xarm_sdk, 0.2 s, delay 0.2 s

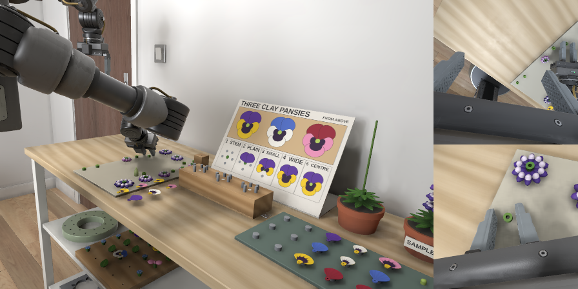R 659 -13 29, 66 31 -68, 42 -91 0, 27. L 583 214 316, 0 0 -100, 34 -94 0, 110. Base. Camera -183 -893 399, 81 53 -26, 56 -82 6
right.set_servo_cartesian([659.1, -12.6, 28.5, -180.0, -46.9, 24.9])
right.set_gripper_position(209)
left.set_servo_cartesian([582.7, 213.9, 315.7, -179.8, 0.0, 19.6])
left.set_gripper_position(850)
base.move(0.0, 0.0, 0.0)

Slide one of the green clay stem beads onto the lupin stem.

right.set_servo_cartesian([658.7, -12.9, 25.8, -180.0, -46.9, 24.9])
right.set_gripper_position(54)
left.set_servo_cartesian([582.6, 214.1, 315.7, -179.8, 0.0, 19.6])
